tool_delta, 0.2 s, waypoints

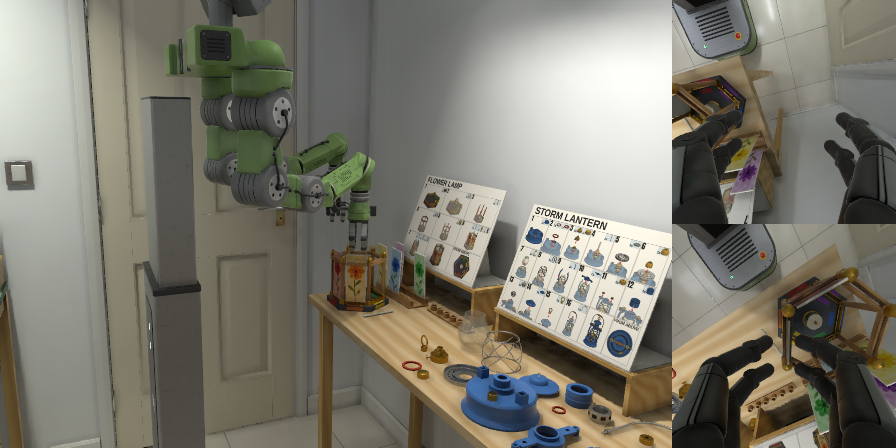R 77 423 1707, 0 100 3, 10 -3 99, 23, tips 19 -20 146, 18 20 146, -18 20 146, -18 -20 146. L 3 378 2006, -1 100 -1, -13 1 99, 105, tips 18 66 147, 18 -55 147, -18 -59 146, -18 58 147. Base. Camera 1431, 0 20 98, 100 -2 0

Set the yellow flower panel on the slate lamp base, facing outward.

R444442468501500500501t500500500i500499500m500501500r500500500 L426447518500500568466t500483500i500520500m500519500r500480500 B500500500
